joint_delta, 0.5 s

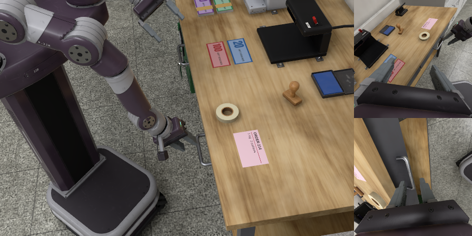R joints -32 74 29 64 139 21 119, 458 120 783, 28 45 -85, -62 -59 -51, 36. L joints 90 28 49 130 -68 -58 119, 237 343 1002, 79 4 -62, -25 -89 -38, 94. Torso joints 831. Camera 964 -440 1771, -46 48 -75, 79 61 -9

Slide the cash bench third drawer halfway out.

R481658375405392459625500
